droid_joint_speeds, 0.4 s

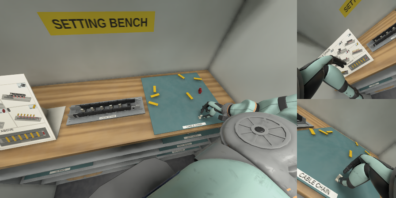R joints 67 132 -127 136 -33 -19 153, 221 -454 48, 10 24 -97, 93 -38 0, 7, tips 13 25 105, 13 53 106, 5 37 63. L joints -19 90 50 142 114 -97 78, 322 339 265, -1 0 -100, -100 -1 1, 81, tips 13 10 103, 18 -89 104, 3 -90 105. Torso joints 278. Base. Head -29 47. Camera 105 -39 540, 53 -33 -78, -48 -87 4

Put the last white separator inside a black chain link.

[0.07, -0.07, -0.11, -0.03, -0.03, -0.07, 0.05, 0.91, 0.000, 0.000, 0.000, 0.000, 0.000, 0.000, 0.000, 0.000, 0.000, 0.00, 0.00, 0.00, 0.00, 0.00, 0.00, 0.00, 0.00, 0.000, 0.000, 0.000, 0.000, 0.000, 0.000, 0.000, 0.000, 0.000, 0.000, 0.000, 0.000, 0.000, 0.00, 0.00]
